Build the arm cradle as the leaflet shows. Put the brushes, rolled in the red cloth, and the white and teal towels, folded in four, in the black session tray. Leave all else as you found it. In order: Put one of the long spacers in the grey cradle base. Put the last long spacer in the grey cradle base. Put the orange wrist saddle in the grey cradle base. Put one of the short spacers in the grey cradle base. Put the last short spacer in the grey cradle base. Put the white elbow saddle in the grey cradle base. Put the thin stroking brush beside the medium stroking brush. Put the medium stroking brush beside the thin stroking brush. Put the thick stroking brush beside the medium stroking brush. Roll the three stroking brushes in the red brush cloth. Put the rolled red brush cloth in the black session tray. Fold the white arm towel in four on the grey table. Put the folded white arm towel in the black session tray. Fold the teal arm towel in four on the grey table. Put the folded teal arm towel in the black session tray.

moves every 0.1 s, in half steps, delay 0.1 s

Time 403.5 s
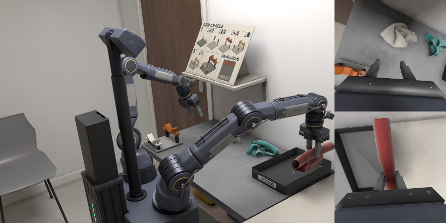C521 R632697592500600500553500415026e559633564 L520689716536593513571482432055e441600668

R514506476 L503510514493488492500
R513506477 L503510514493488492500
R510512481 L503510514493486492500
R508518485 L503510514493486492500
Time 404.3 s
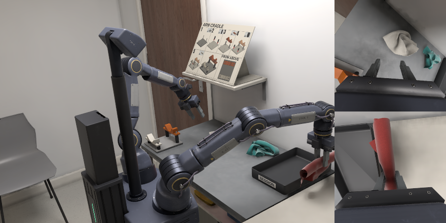C521 R637705586500600500553500415026e562639562 L522695722543590512580468450055e445602672

R494526506 L500512516493488492500
R492522511 L500514513492488493500
R491520514 L505516513492490493500
R489518517 L505516513492492493500
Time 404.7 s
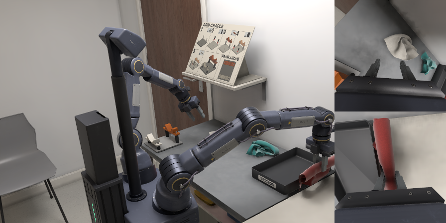C521 R636710587500600500553500415026e562639563 L523697725546588510582462458055e447603674

R484516520 L505516513491492491497
R483510523 L508516514491492491507
R481506524 L509518513490494494505
R482504526 L508520511490494494500
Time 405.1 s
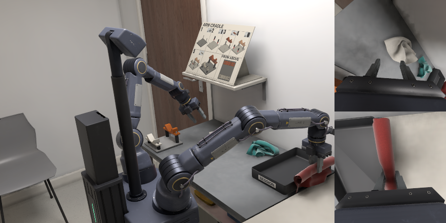C521 R633713593501600500553500415026e561637564 L525702729551586506582454467052e450606679

R482502526 L507518510489494492505
R483502523 L508518511489496492500
R481504524 L508522511487496493505
R483506523 L509524513486498491500
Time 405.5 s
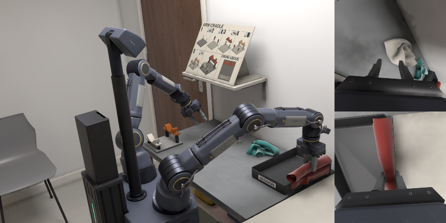C521 R629715599501600500553500415026e560636567 L527707731555583501581447474045e453610685

R484510520 L511524512486498491500
R487514518 L511522512489498492500
R488518516 L512520509489498492496
R489520513 L510518510490498494500
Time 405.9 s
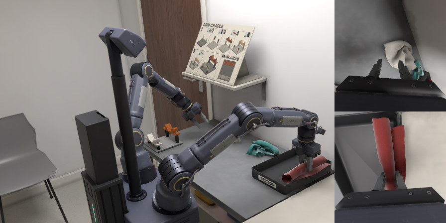C521 R626718603500600500553500415026e559635568 L530712734560580494578440481041e456615692

R490520510 L507516510490498494500
R494518506 L504512507493498495500
R495516503 L503508505494498497500
R496512500 L504506503
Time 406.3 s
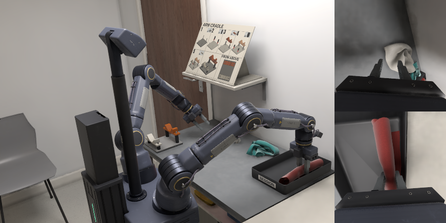C521 R625723605500600500553500415026e560636569 L532715736563577489576436486041e457619696

R498508501 L501504502499500498503
hold
hold
R499498498500500500500
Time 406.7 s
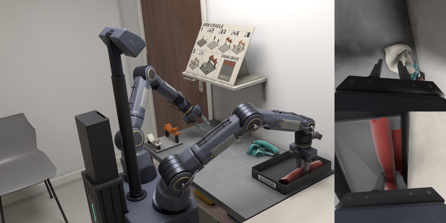C521 R625724605500600500553500415026e560637570 L532716737563577489575436486041e457620697

R499498498 L499498498500500500503
L499498498500500500496
hold
hold
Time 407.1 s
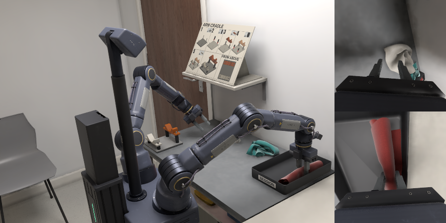C521 R625724605500600500553500415026e560637570 L532716737563577489575436487040e457620697

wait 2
R496500497
R496502497
R498504496
R498508496
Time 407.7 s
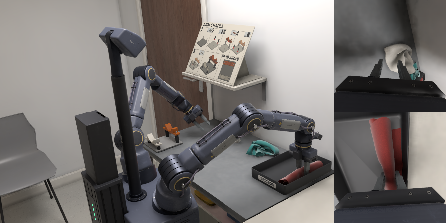C521 R625725605500600500553500415026e560637570 L532716737563577489575436486040e457620697

R497510495
R497508495
R497506495
R495506496
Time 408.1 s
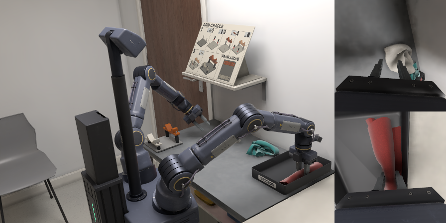C521 R624727604500600500553500415026e561638569 L532716737563577489575436486040e457620697

R496506497
hold
R499502498
hold
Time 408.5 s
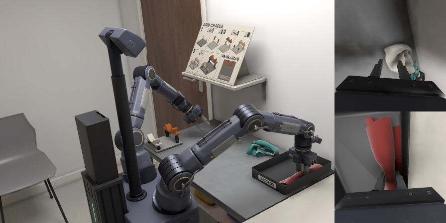C521 R624728604500600500553500415026e561638569 L532716737563577489575436486040e457620697

hold
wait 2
R497498499500500500515
R497498499500500500507
hold
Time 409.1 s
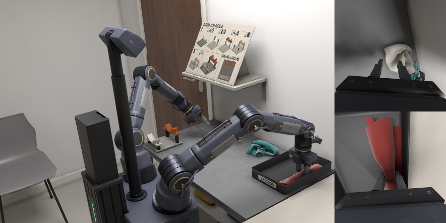C521 R624728604500600500553500415026e561638569 L532716737563577489575436486040e457620697

hold
hold
hold
hold
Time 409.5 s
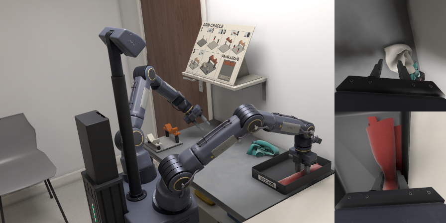C521 R624728604500600500553500415033e561638569 L532716737563577489575436486040e457620697

hold
hold
hold
R499500498
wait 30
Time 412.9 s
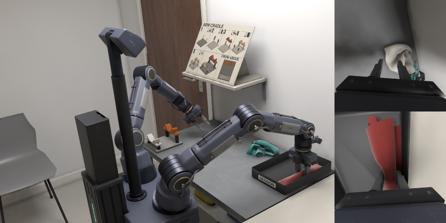C521 R624728604500600500553500415033e561638569 L532716737563577489575436486040e457620697

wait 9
R499498498500500500504
hold
hold
hold
hold
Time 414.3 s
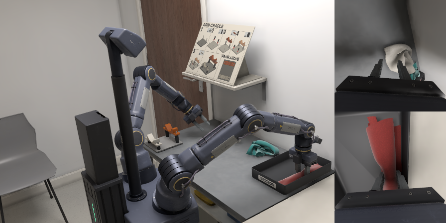C521 R624728604500600500553500415037e561638569 L532716737563577489575436486040e457620697

hold
R498498501500500500504
R496498502
hold
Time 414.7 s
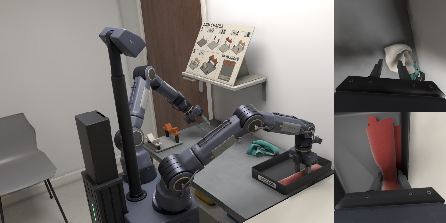C521 R624728604500600500553500415041e561638569 L532716737563577489575436486040e457620697

hold
hold
R500494500
R500490500
R498484501
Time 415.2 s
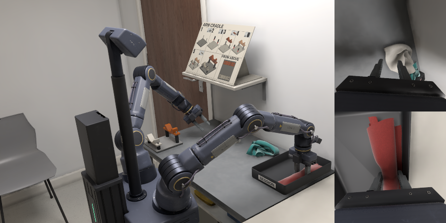C521 R624728604500600500553500415041e561638569 L532716737563577489575436486040e457620697

R498478501500500500504
R498472501
R496468502
R495468503
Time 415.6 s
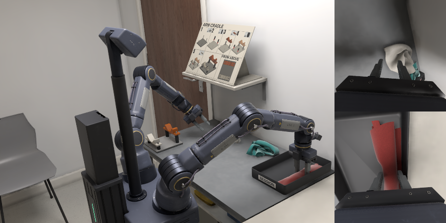C521 R624723605500600500553500415045e559635569 L532716737563577489575436486040e457620697

R493468504
R494468506
R493470504
R492472502
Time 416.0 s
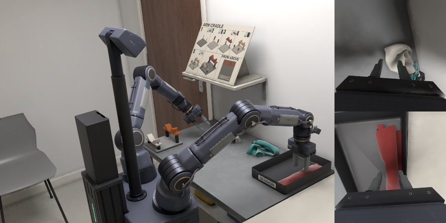C521 R623716606500600500553500415045e557632569 L532716737563577489575436486040e457620697

R491470505500500500503
R490470507
R489474506
R490480503
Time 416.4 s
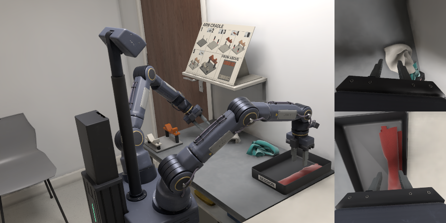C521 R621710607500600500553500415045e555630569 L532716737563577489575436486040e457620697

R494484501500500500495
R496488502
hold
R497498499500500500504
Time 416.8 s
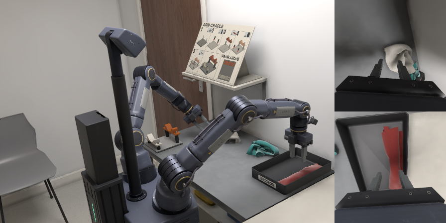C521 R620707608500600500553500415048e554629569 L532716737563577489575436486040e457620697

hold
hold
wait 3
R496498505502500499500
R493496513e501502497
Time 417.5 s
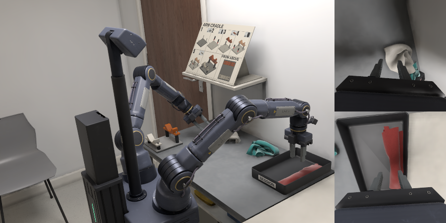C521 R620707608500600500553500415042e554629569 L532716737563577489575436486040e457620697

R489496522504498498500
R486498528505498497504
R479496541507498496500
R475494550509498495500
